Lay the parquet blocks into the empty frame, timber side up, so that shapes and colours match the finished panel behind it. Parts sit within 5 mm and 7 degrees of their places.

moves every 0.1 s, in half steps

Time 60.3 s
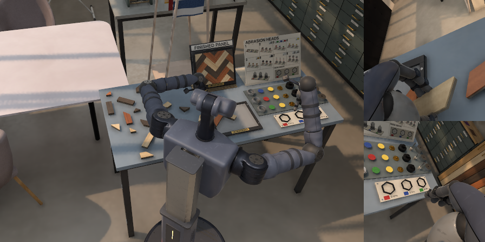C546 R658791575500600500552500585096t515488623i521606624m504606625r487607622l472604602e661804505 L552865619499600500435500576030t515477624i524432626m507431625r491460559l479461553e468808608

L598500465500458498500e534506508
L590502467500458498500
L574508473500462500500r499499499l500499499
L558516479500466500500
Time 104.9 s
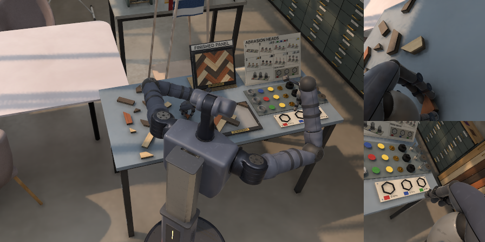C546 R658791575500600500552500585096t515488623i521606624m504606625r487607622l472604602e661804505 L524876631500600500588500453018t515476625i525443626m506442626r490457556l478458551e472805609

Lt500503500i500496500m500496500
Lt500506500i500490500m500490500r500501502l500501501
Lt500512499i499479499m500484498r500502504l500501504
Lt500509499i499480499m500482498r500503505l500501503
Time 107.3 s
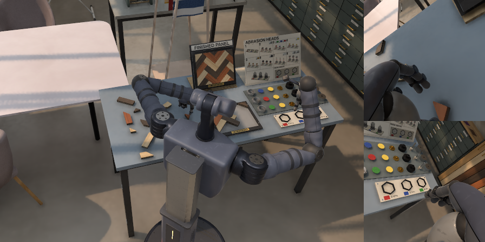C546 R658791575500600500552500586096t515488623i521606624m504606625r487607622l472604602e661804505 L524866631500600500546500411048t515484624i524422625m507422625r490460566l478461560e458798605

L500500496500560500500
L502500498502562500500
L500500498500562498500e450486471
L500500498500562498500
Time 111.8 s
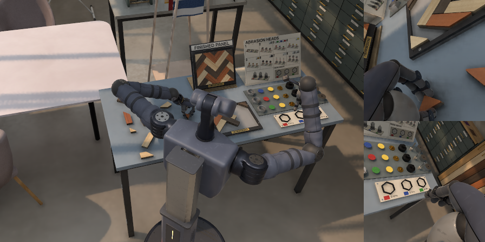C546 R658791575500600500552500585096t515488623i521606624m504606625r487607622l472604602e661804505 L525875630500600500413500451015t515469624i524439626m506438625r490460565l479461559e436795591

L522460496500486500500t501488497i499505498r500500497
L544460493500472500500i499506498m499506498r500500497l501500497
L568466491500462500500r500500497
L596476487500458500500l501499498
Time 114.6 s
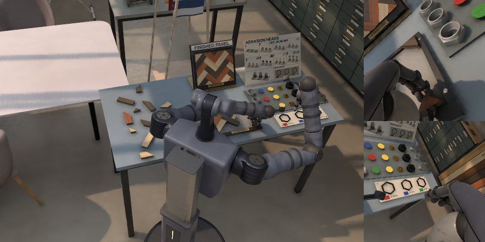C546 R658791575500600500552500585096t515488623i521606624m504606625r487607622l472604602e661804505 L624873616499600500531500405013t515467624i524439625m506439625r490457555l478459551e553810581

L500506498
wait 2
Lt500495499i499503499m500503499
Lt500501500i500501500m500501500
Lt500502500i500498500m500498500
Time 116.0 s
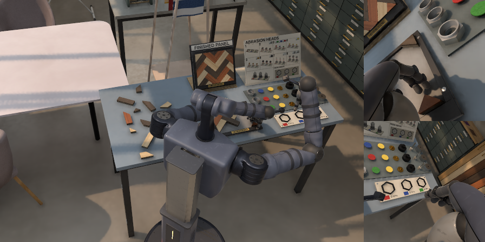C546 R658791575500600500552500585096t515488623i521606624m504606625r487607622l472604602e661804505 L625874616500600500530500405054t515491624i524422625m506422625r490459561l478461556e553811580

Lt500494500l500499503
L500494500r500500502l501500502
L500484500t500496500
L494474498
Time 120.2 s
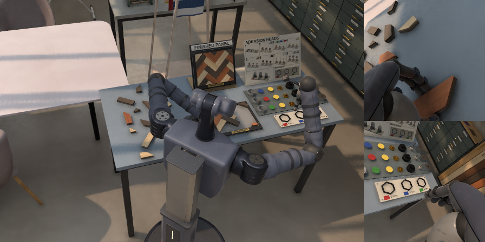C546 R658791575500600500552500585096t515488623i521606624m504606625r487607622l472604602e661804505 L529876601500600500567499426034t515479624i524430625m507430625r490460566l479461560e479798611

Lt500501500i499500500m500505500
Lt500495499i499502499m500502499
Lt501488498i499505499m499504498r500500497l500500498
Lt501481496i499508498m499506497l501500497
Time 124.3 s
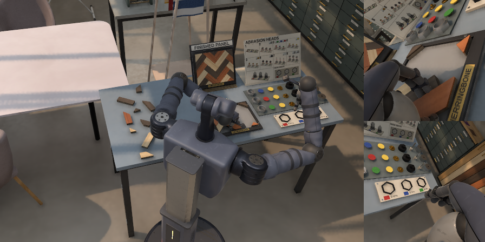C546 R658791575500600500552500586096t515488623i521606624m504606625r487607622l472604602e661804506 L591873611510597520454522414032t515479624i524432625m507432625r490458556l478458551e509795610

Lt500502500i499497500m500498500
Lt500503500i500496500m500497500
Lt500504500i500496500m500496500
Lt500505500i500492500m500492500r500500503l501502502
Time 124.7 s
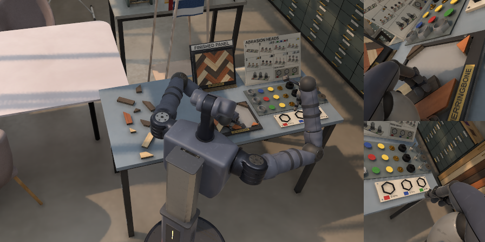C546 R658791575500600500552500585096t515488623i521606624m504606625r487607622l472604602e661804506 L591873611510597520454522414040t515482624i523428625m507428625r490458556l478458551e509795610

Lt500503500r500501504l500501503
Lr500500505l501502506
Lr500500504
L500498500498500500500r500500504l500500502
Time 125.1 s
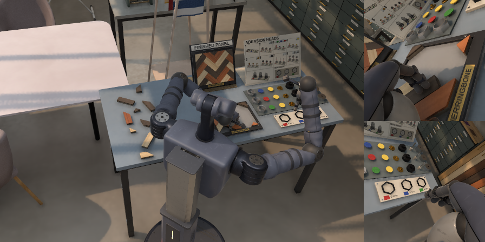C546 R658791575500600500552500585096t515488623i521606624m504606625r487607622l472604602e661804506 L591873611510597520454522414048t515485624i523422625m507422625r490458562l479461557e509795610

L500490502488500506500i501500500r500500502l500500502
L500480504476500512500r500500502
L492470506472502514500l501501503
L480468504476506512500r500501501
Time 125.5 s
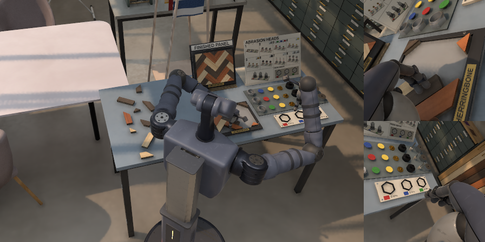C546 R658791575500600500552500585096t515488623i521606624m504606625r487607622l472604602e661804506 L590868611502600504452505412048t515485624i524422625m507422625r490458564l479461559e507790611

L458476505486510508500r500501501e450468507
L432490505494514502500e426476507
L404498507498516500500r500501501
L384500508500518500500
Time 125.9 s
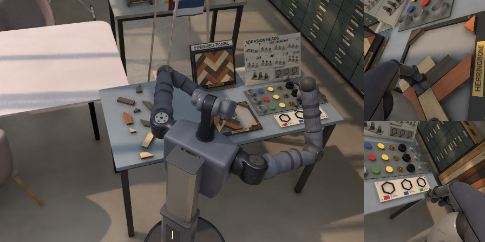C546 R658791575500600500552500585096t515488623i521606624m504606625r487607622l472604602e661804505 L574866612500600500443500417048t515485624i524422625m507422625r490459565l479461560e491786612

L372500508500518500500e360494484
L370500508500516500500e356496470
L372500508500516500500e345512454
L374500508500516500500e341528434
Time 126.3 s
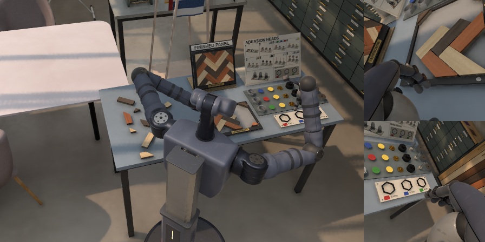C546 R658791575500600500552500585096t515488623i521606624m504606625r487607622l472604602e661804505 L546866614500600500434501425048t515485624i524422625m507422625r490460566l479461560e459786606

L372502508498516502500e345536414
L370500510498516502500
L370498510500516500500
L372500508500518500500
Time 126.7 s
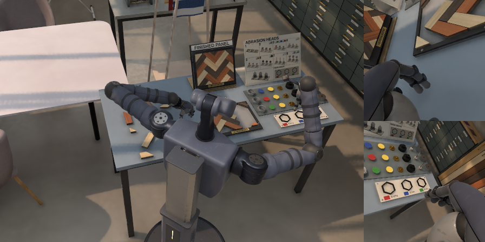C546 R658791575500600500552500586096t515488623i521606624m504606625r487607622l472604602e661804505 L519866615500600500425500434048t515485624i524422625m507422625r490460566l479461560e429793584

L372500508500518500500
L372500510500516502500
L370502510500516502500
L370500510500518502500
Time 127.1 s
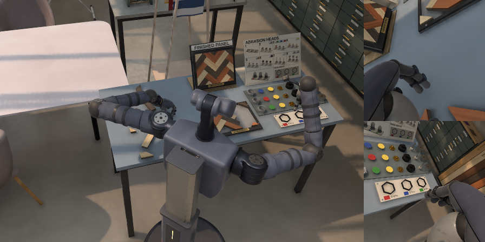C546 R658791575500600500552500586096t515488623i521606624m504606625r487607622l472604602e661804505 L491866617500600500418500443048t515485624i524422625m507422625r490460566l479461560e413798557

L372500510500518500500
L372500510500518500500
L372500510500518502500e491518444
L374500508500518502500e495524456
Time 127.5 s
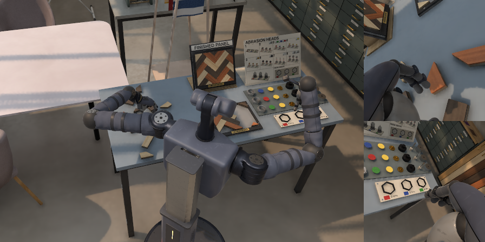C546 R658791575500600500552500586096t515488623i521606624m504606625r487607622l472604602e661804505 L464866619500600500411500454048t515485624i524422625m507422625r490460566l479461560e409801541

L380504508500518500500e500524476
L388508508500518500500
L406516507500516502500
L426522505500514502500
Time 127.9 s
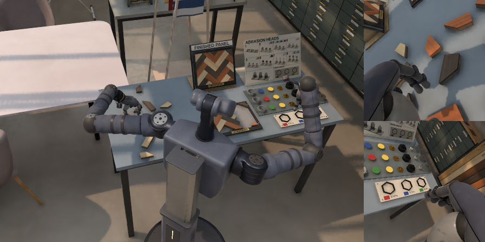C546 R658791575500600500552500585096t515488623i521606624m504606625r487607622l472604602e661804505 L442868620501600500407501464048t515485624i524422625m507422625r490460566l479461560e409804538

L452520503498510502500
L474518502498506502500
L490510502
hold
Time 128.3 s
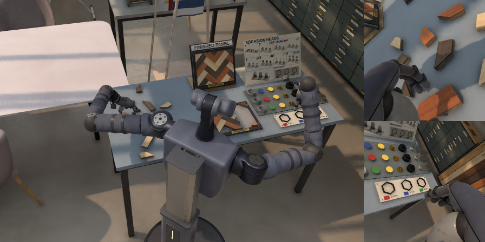C546 R658791575500600500552500585096t515488623i521606624m504606625r487607622l472604602e661804505 L437871621500600500405500468048t515485624i524422625m507422625r490460566l479461560e410805540

hold
L500514500
L500526500
L500524500
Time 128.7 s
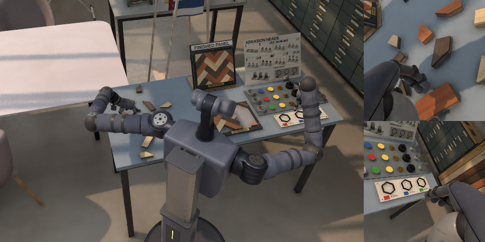C546 R658791575500600500552500585096t515488623i521606624m504606625r487607622l472604602e661804505 L437875620500600499405500468048t515485624i524422625m507422625r490460566l479461560e410805541

L500516500
L500508500
hold
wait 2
Lt500495500i500505500m500505500
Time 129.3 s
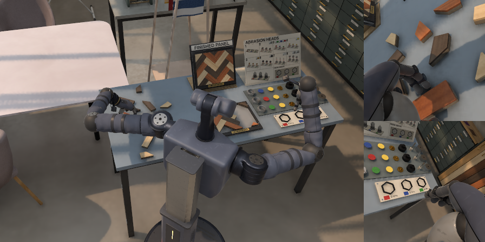C546 R658791575500600500552500585096t515488623i521606624m504606625r487607622l472604602e661804505 L437876621500600500405500468048t515485624i524422625m507422625r490460566l479461560e410806541

hold
Li500505500
Lt500496500i500505500m500505500
Li500505500m500505500
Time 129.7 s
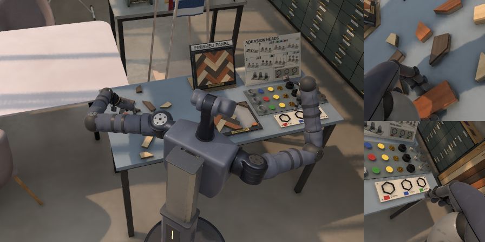C546 R658791575500600500552500585096t515488623i521606624m504606625r487607622l472604602e661804505 L437876621500600500405500468037t515480624i524428625m507428625r490460566l479461560e410806541

Lt500497500i500505500m500505500
Lt500501500i500506500m500502500
Lt500497500i499502500
Lt501489498i499504499m499504499r500500498l500500498
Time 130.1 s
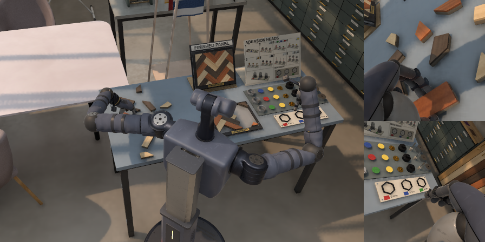C546 R658791575500600500552500585096t515488623i521606624m504606625r487607622l472604602e661804505 L437876621500600500405500468034t515480624i524432626m507431625r490460566l479461560e410806541

Lt502482496i499506498m499507497r500500497
L500496500t502482496i499507498l501500497
L500488500t501482496i499509498m500509497r500500497l501499497
L506474500r500500497
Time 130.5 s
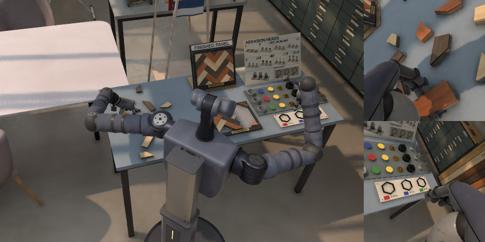C546 R658791575500600500552500585096t515488623i521606624m504606625r487607622l472604602e661804505 L437875621500600500405500468031t515477624i524432626m506432625r490460563l479461557e410805541

L514464500500496500500l500500497
L532460504500492500500r500500497l500500498
L552462509500488500500
L576470513500484500500r500499497l500499498e500494506
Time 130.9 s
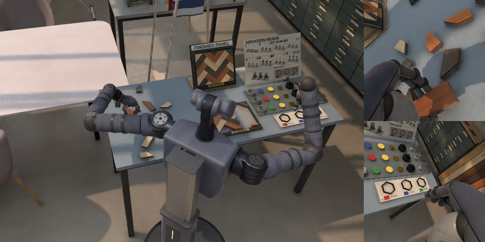C546 R658791575500600500552500585096t515488623i521606624m504606625r487607622l472604602e661804505 L443868622500600500407500463031t515477624i524432626m507432625r490460559l479461554e409803540

L600482517500482500500
L616492520500484500500
L622498520500484500500r500499499l500499499
L622500520502482498500
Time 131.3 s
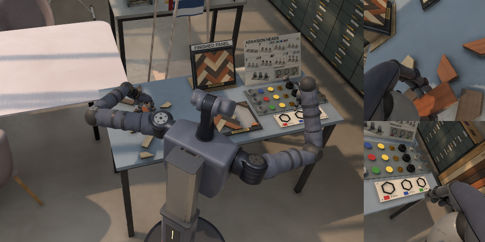C546 R658791575500600500552500585096t515488623i521606624m504606625r487607622l472604602e661804505 L466865626499600499412499452030t515477624i524432626m507432625r490459557l479460552e410800548

L622498518502482498500
L622498518500484500500r499499499l500499499
L622498520500484500500
L622500520500482498500
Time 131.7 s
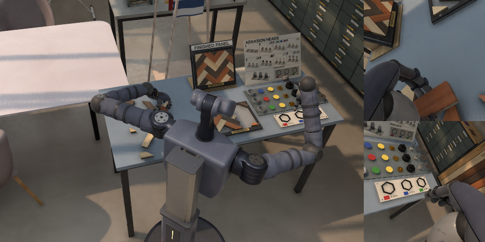C546 R658791575500600500552500585096t515488623i521606624m504606625r487607622l472604602e661804505 L492865630499600500419499442030t515477624i524432626m507432625r490458556l478458551e416796565

L622500520500482498500
L622498518502482500500
L622498520502482500500e579486599
L622498520500482498500e591486595
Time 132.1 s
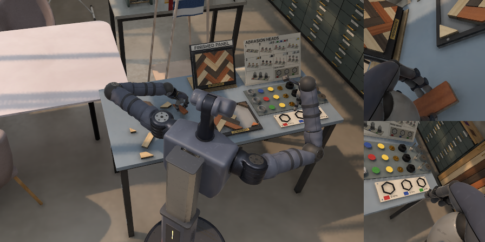C546 R658791575500600500552500586096t515488623i521606624m504606625r487607622l472604602e661804505 L518865634499600500427499432030t515477624i524432626m507432625r490458556l478458551e431793586

L622498520500482498500e603488587
L620500520500482500500e609496578
L620498520502482500500e617498568
L620498520502482500500
